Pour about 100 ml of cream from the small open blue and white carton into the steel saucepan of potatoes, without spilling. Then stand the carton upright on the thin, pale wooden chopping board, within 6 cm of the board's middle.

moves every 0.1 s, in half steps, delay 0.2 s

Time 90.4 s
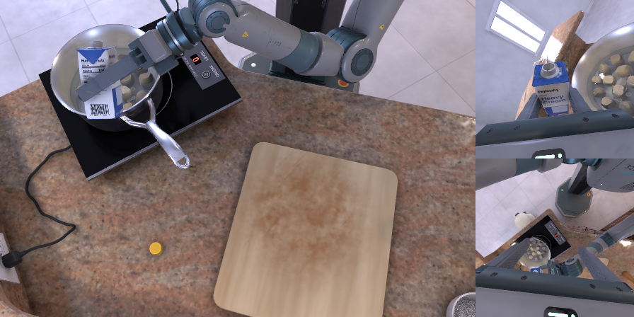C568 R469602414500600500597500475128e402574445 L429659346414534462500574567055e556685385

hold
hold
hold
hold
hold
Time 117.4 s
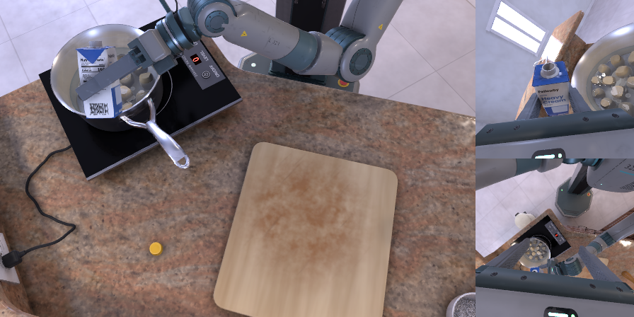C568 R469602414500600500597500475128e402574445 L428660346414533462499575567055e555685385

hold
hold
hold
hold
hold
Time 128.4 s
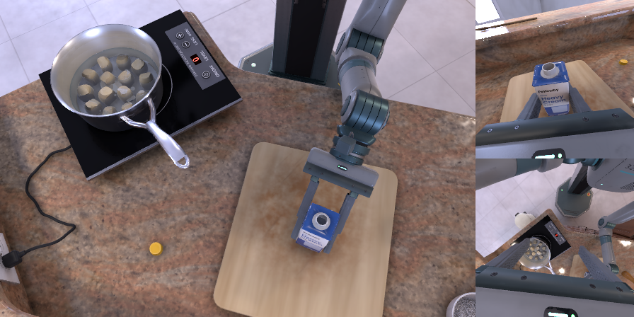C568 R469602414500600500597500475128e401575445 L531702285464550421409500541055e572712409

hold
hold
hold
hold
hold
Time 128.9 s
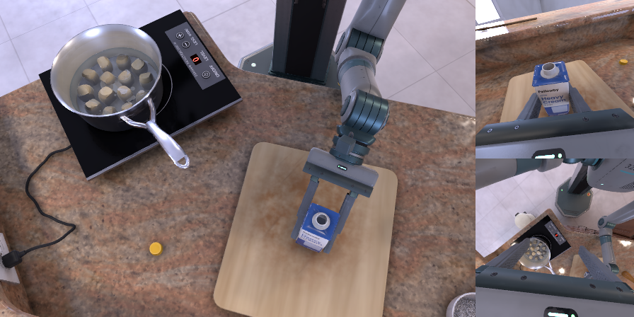C568 R469602414500600500597500475128e401575445 L531702285464550421409500542055e571712409

L502498501
hold
hold
hold
L502498501500500500540
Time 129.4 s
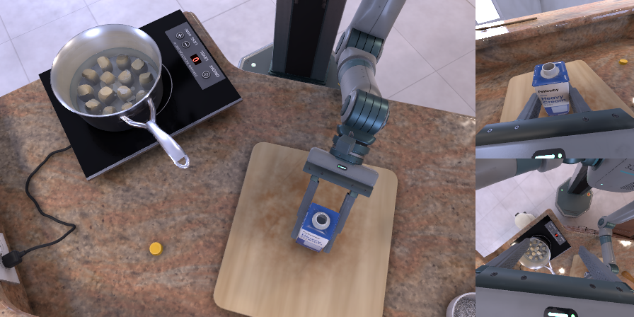C568 R469602415500600500597500475128e401575445 L531702285464550421409500541055e571712409

L502498501500500500540
L502498501500500500540
L504498502500500500512
hold
hold
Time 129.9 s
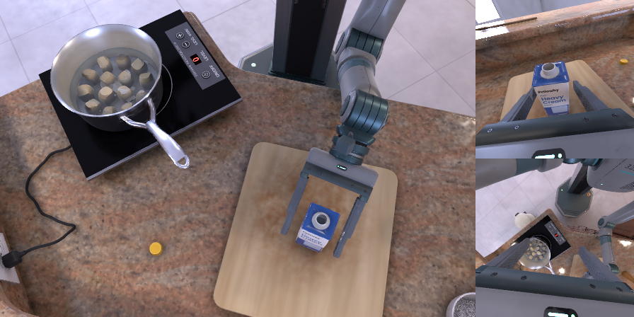C568 R469602414500600500597500475128e401575445 L531702285464550421409500541097e571712409

L504496506499500502508
L509492515
L517482531500500500508
L528466556500500500500e518516519
L538452579500500500508e527520523
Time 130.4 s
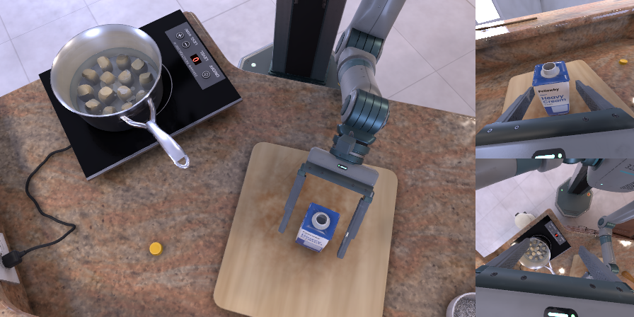C568 R469602414500600500597500475128e401575445 L531702286464550421409500541108e571712410

L546436596e526520524
L548424601500500500504e515514520
L546414596e506504507
L540414585e499496491
L531428564
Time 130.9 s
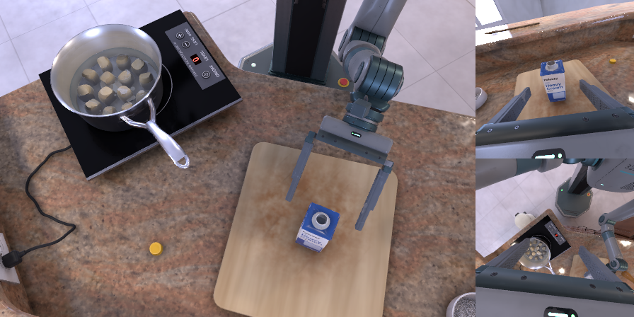C568 R469602415500600500597500475128e401575445 L538692300464550421409500541128e575716415

L523448543
L514468523
hold
hold
hold
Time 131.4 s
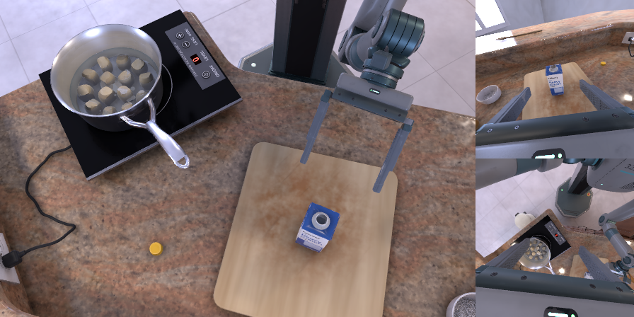C568 R469602414500600500597500475128e401575445 L543680312464550421409500541128e574715413

L504498502
hold
hold
hold
hold
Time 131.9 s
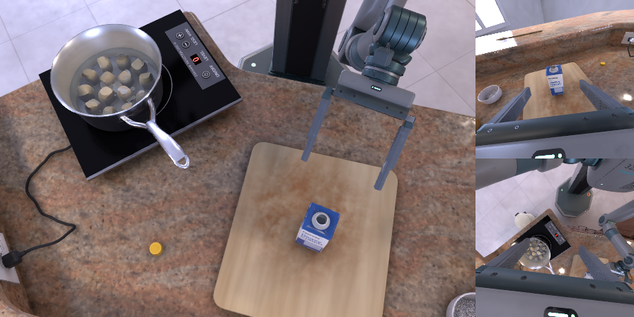C568 R469602414500600500597500475128e401575445 L543679312464550421409500541128e574715413

L504500502
hold
hold
hold
hold
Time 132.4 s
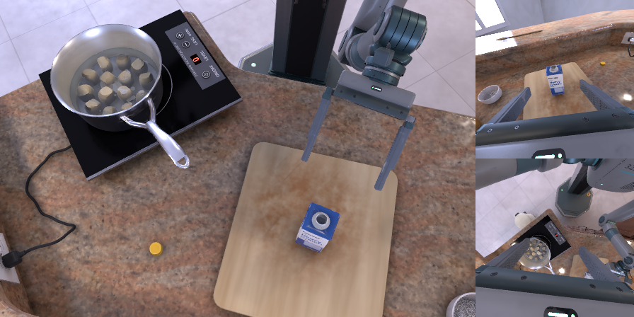C568 R469602414500600500597500475128e401575445 L543679312464550421409500541128e574715413

hold
hold
hold
hold
L502498501
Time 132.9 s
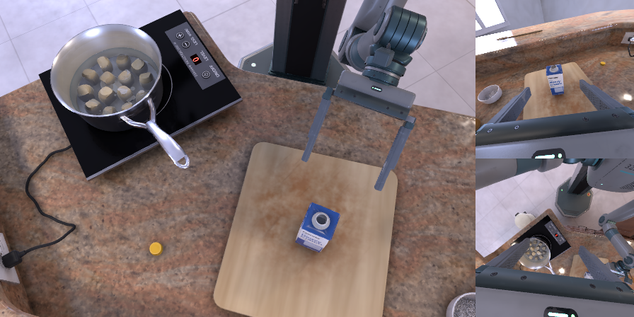C568 R469602414500600500597500475128e401575445 L544679312464550421409500541128e574715413

hold
hold
hold
hold
hold
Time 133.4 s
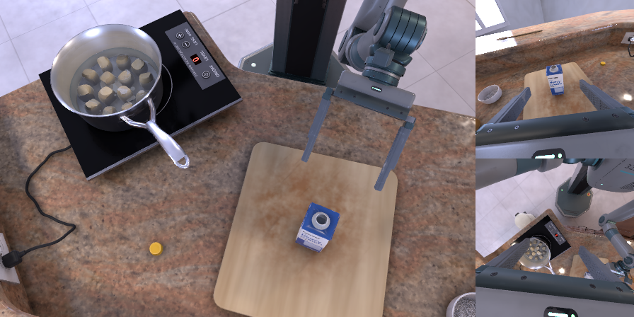C568 R469602414500600500597500475128e401575445 L543679312464550421409500541128e574715413

hold
hold
hold
hold
hold
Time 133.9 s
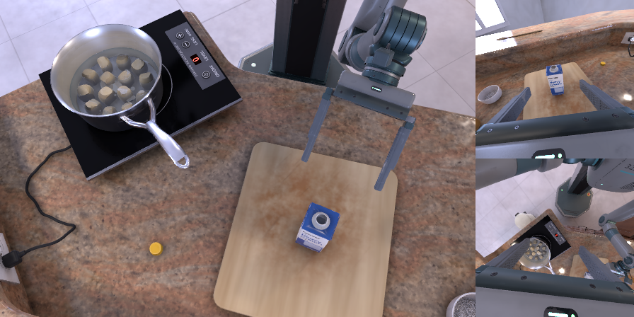C568 R469602414500600500597500475128e401575445 L543679312464550421409500541128e574715413

hold
hold
hold
hold
hold
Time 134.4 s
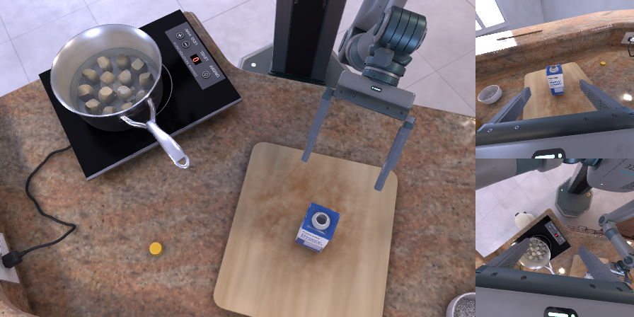C568 R469602414500600500597500475128e401575445 L543679312464550421409500541128e574715413

hold
hold
hold
hold
hold
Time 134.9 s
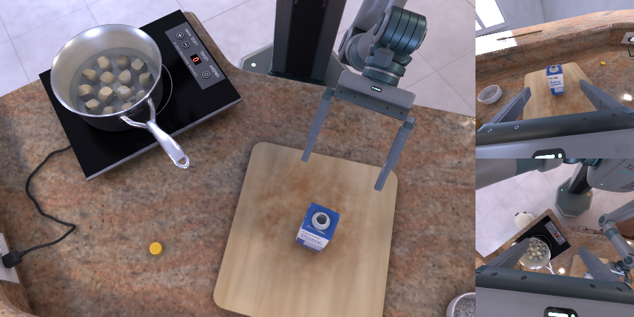C568 R469602414500600500597500475128e401575445 L543679312464550421409500541128e574715413

hold
hold
hold
hold
hold
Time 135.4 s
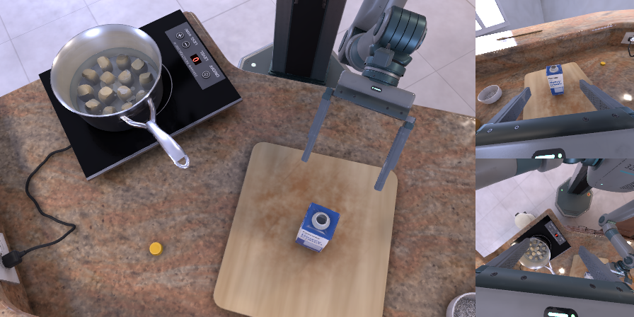C568 R469602414500600500597500475128e401575445 L543679312464550421409500541128e574715413

hold
hold
hold
hold
hold
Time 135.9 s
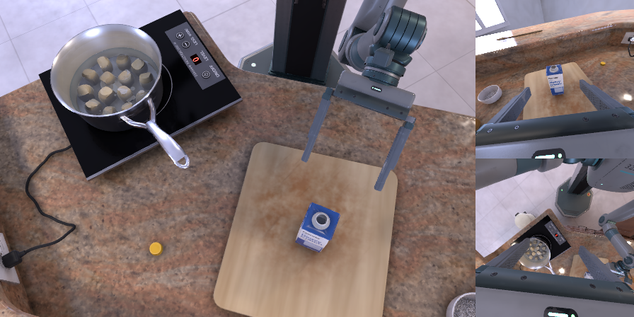C568 R469602414500600500597500475128e401575445 L543679312464550421409500541128e574715413

hold
hold
hold
hold
hold
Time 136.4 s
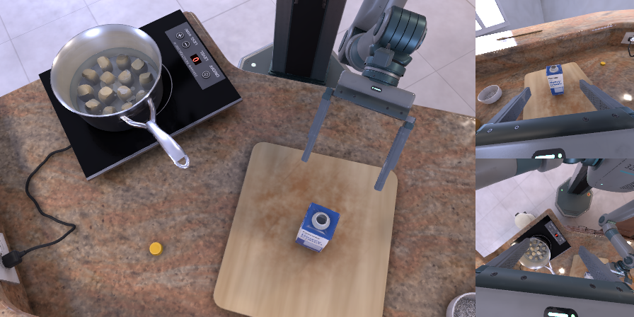C568 R469602414500600500597500475128e401575445 L543679312464550421409500541128e574715413

hold
hold
hold
hold
hold
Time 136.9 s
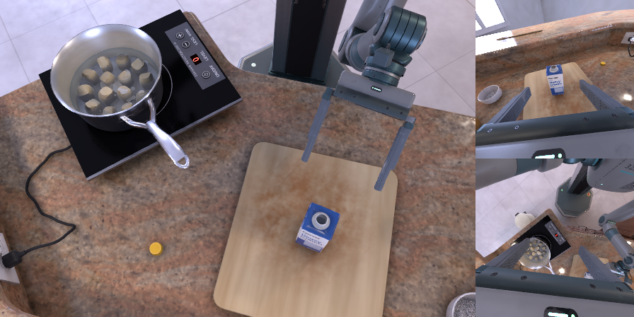C568 R469602414500600500597500475128e401575445 L543679312464550421409500541128e574715413

hold
hold
hold
hold
hold
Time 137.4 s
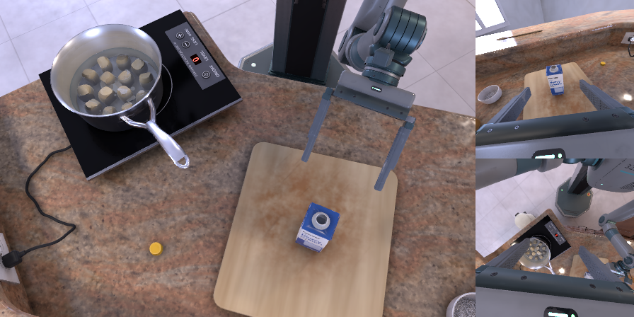C568 R469602414500600500597500475128e401575445 L543679312464550421409500541128e574715413

hold
hold
hold
hold
hold
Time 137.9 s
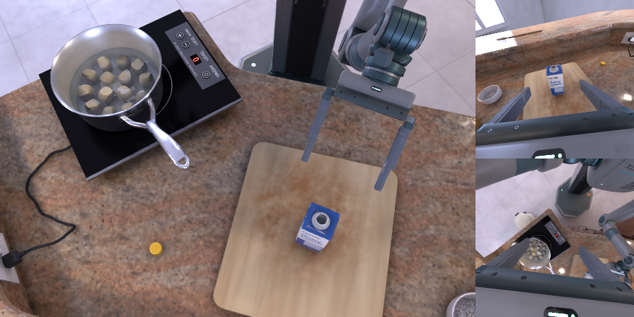C568 R469602414500600500597500475128e401575445 L543679312464550421409500541128e574715413

done
